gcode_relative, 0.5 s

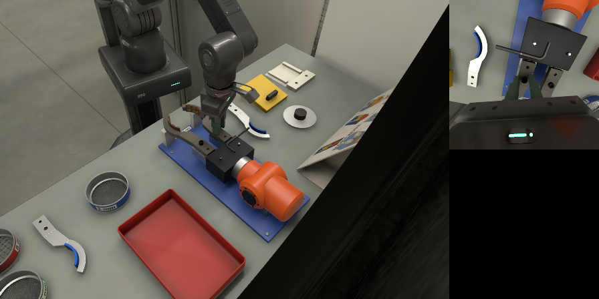R 530 30 102, 0 -1 -100, 58 -82 1, 20. Base. Camera 1059 -277 723, -55 34 -76, 51 86 2

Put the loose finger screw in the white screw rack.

G91 G1 X0.8 Y-0.7 Z-0.9 A0.5 B0.1 C-6.2 S16.0
